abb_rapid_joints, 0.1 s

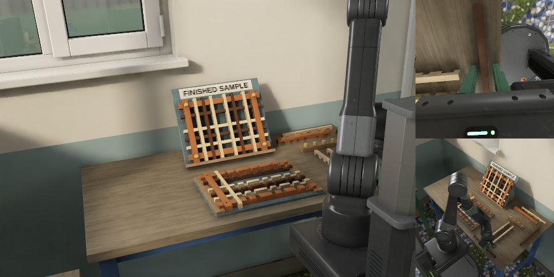R joints 39 27 122 0 31 51, 247 -236 817, 0 0 -100, -100 0 0, 28. Torso joints 389. Base. Camera -788 621 1481, 90 -25 -36, -29 -95 -6
MoveAbsJ [39.0,27.1,122.0,-0.4,31.0,51.3], vmax, fine, tool0;
g_MoveTo 28.3;
Set_torso [389.2];
Set_base [0.0,0.0,0.0];

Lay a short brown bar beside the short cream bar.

MoveAbsJ [39.0,27.2,121.9,-0.4,31.0,51.2], vmax, fine, tool0;
g_MoveTo 0.3;
Set_base [0.1,0.1,0.0];
